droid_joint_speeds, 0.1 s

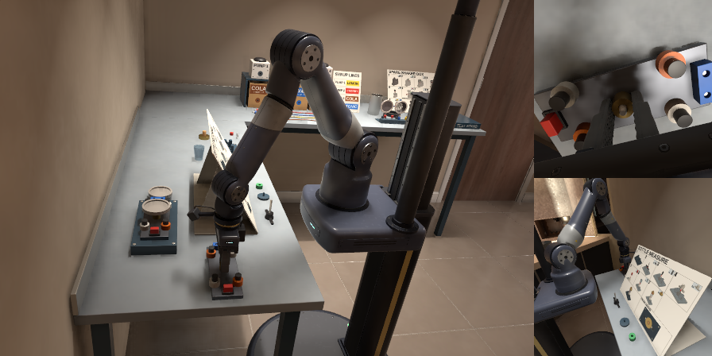R joints -25 50 98 0 31 25, 433 171 28, 0 0 -100, 0 -100 0, 23. Torso joints 593. Base. Camera 554 989 676, -22 -88 -43, -98 19 11

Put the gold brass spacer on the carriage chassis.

[0.03, 0.01, 0.04, 0.08, -0.11, -0.10, 0.64, 0.000, 0.000, 0.000, 0.00]
